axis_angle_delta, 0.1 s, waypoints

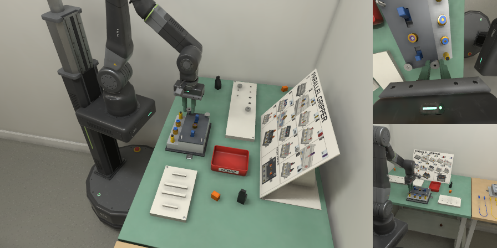R 411 9 89, 0 0 -100, -99 -14 0, 22. Base. Camera 773 -735 774, -33 65 -68, 89 45 -1

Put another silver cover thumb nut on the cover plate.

position: 0.0 -0.1 -1.1; rotation: -0.23 -0.24 -0.94 0.2; gripper: 0.0
base: 0.0 0.0 0.0
